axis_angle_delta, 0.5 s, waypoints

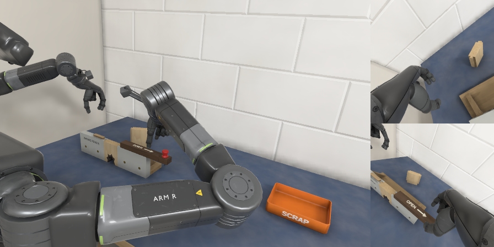R 494 -110 153, 0 24 -97, 97 24 6, 30, tips 15 16 124, 15 78 125, 7 44 74, -10 40 66, -21 39 59. L 590 287 152, 1 0 -100, -100 -1 -1, 47, tips 15 -16 124, 24 -78 125, 6 -78 125, -10 -40 66, -21 -39 60. Base. Camera -101 -564 498, 81 46 -35, 52 -85 7

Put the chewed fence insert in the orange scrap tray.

right position: 0.2 20.3 -3.7; rotation: -0.72 0.10 -0.69 19.7; gripper: 3.0; thumb: 0.0 0.0 0.0; index: 0.0 0.0 0.0; middle: 0.0 -0.1 -0.1; ring: 0.0 0.0 0.0; little: 0.0 0.0 0.0
left position: 0.0 0.2 -0.1; rotation: -0.95 0.31 -0.02 0.1; gripper: 4.7; thumb: 0.0 0.0 0.0; index: 0.0 0.0 0.0; middle: 0.0 0.0 0.0; ring: 0.0 0.0 0.0; little: 0.0 0.0 0.0
base: 0.0 0.0 0.0
